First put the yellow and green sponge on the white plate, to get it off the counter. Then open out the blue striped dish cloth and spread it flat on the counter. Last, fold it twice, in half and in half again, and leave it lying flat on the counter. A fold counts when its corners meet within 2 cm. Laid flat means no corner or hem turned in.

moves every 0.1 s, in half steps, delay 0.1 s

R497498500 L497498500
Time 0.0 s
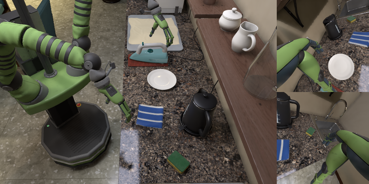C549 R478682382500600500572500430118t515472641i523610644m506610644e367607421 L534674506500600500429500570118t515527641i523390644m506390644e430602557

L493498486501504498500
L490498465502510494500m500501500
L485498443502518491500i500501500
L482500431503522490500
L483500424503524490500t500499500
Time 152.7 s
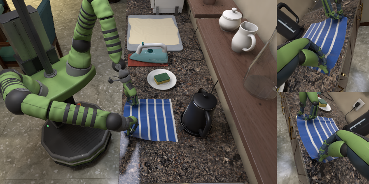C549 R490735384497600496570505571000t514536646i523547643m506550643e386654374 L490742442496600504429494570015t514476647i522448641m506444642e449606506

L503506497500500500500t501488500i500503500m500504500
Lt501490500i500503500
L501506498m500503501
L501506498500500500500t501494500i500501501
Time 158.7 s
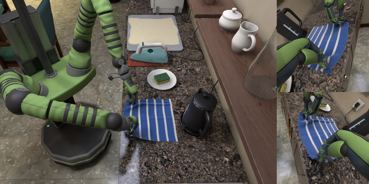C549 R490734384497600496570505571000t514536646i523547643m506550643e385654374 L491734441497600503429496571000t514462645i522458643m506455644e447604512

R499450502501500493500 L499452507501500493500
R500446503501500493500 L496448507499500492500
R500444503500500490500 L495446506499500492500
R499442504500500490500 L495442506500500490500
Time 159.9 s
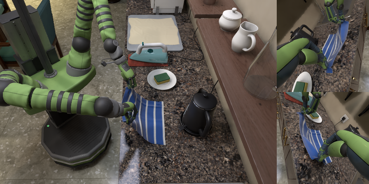C549 R490706385510599496570495571000t514536646i523547643m506550643e376642375 L490706443511599503429505571000t514462645i522458643m506455644e439601536

R483426499500500490500 L486428501502500491500
R482428500500500490500 L486430501501500493500
R483430502 L485430503499500492500
R483432502499500494500 L483432502501500493500
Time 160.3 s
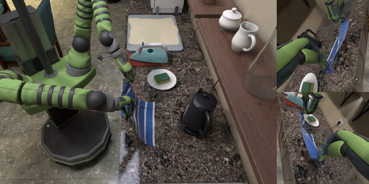C549 R488695384516599496570491571000t514536646i523547643m506550643e370637376 L488695443515599504430508571000t514462645i522458643m506455644e438601543

R482434500499500494500 L482434503501500493500
R482436500499500494500 L480436502
R479440501499500494500 L477438502499500494500
R477442502 L477440502
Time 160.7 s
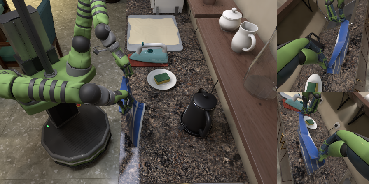C549 R486685384519598496570490571000t514536646i523547643m506550643e366633377 L486685444519598504430510571000t514462645i522458643m506455644e437602549

R476444501501500496500 L475444502
R475446502501500496500 L473448501501500496500
R476450501 L473450501
R476454501500500497500 L475454502501500496500
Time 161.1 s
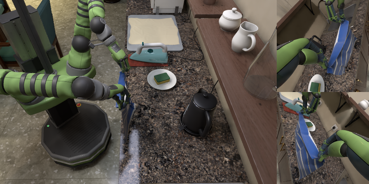C549 R482676384521598496570488571000t514536646i523548643m506550643e362629378 L482676444521598504430512571000t514462645i522458643m506455644e436603553

R480462502500500497500 L479462503
R486474501 L486476501
hold
hold
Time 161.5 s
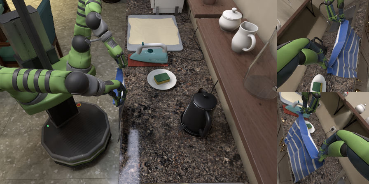C549 R480670384522597496569487571000t514536646i523548643m506550643e359626379 L480671444522597504430513571000t514462645i522458643m506455644e436603555

hold
hold
hold
hold
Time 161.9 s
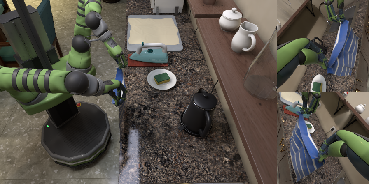C549 R480670384522597496569487571000t514536646i523548643m506550643e359626379 L480671444522597504430513571000t514462645i522458643m506455644e436603555

hold
hold
hold
hold
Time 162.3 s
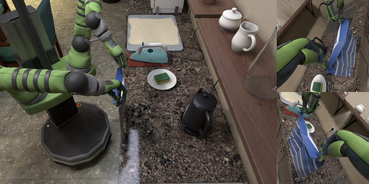C549 R480670384522597496569487571000t514536646i523548643m506550643e359626379 L480671444522597504430513571000t514462645i522458643m506455644e436603555

hold
hold
hold
hold
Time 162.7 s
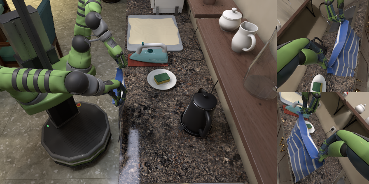C549 R480670384522597496569487571000t514536646i523548643m506550643e359626379 L480671444522597504430513571000t514462645i522458643m506455644e436603555

hold
hold
hold
hold
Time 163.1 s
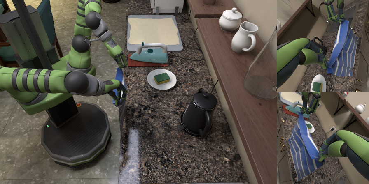C549 R480670384522597496569487571000t514536646i523548643m506550643e359626379 L480671444522597504430513571000t514462645i522458643m506455644e436603555

hold
hold
hold
hold
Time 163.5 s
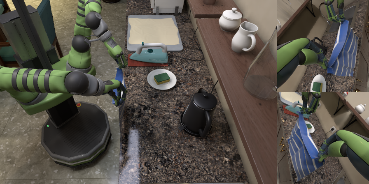C549 R480670384522597496569487571000t514536646i523548643m506550643e359626379 L480671444522597504430513571000t514462645i522458643m506455644e436603555

hold
hold
hold
hold
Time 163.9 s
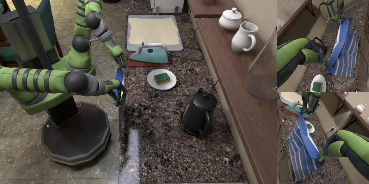C549 R480670384522597496569487571000t514536646i523548643m506550643e359626379 L480671444522597504430513571000t514462645i522458643m506455644e436603555

hold
hold
hold
hold
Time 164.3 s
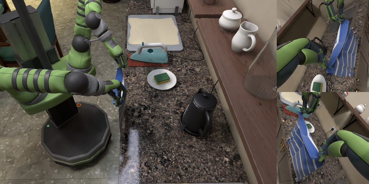C549 R480670384522597496569487571000t514536646i523548643m506550643e359626379 L480671444522597504430513571000t514462645i522458643m506455644e436603555

hold
hold
hold
hold
hold
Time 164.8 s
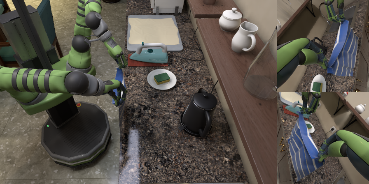C549 R480670384522597496569487571000t514536646i523548643m506550643e359626379 L480671444522597504430513571000t514462645i522458643m506455644e436603555

hold
hold
R496500502 L496498502
R483502502 L483500502498500499500
R467504502 L467504502
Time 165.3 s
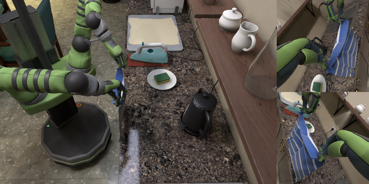C549 R480670384522597496569487571000t514536646i523548643m506550643e359626379 L480671444522597504430513571000t514462645i522458643m506455644e436603555

R456508500 L457508501
R453512500 L455512502
R459518500 L460518501
R467522502 L469522500
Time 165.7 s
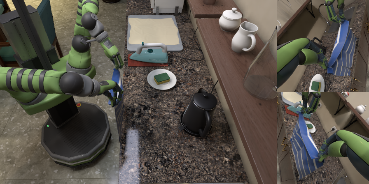C549 R474672384522597496569487571000t514536646i523548643m506550643e353624379 L474672444523597503430514570000t514462645i522458643m506455644e436603555

R475532502 L476534501
R480542502 L482544500
R486550501 L486552501
R492552501 L492554501
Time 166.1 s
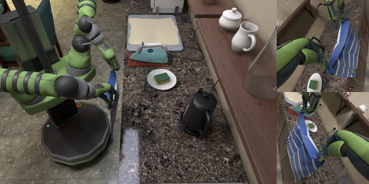C549 R470677384522597496569487571000t514536646i523548643m506550643e349624378 L470677444523597503430514570000t514462645i522458643m506455644e436603554

R504544501 L503544503
R519532502500500497500 L517534501501500498500
R540520502 L537522502500500497500
R557514503499500494500 L554518500499500494500
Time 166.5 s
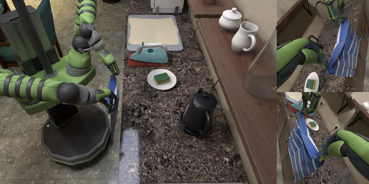C549 R470684384522597496569487571000t514536646i523548643m506550643e349625376 L470684444523597504430514571000t514462645i522458643m506455644e436602552

R567514503499500494500 L566516502499500494500
R570516503499500494500 L568518502499500494500
R567518503501500493500 L567520503499500494500
R563520502499500492500 L564522501499500492500
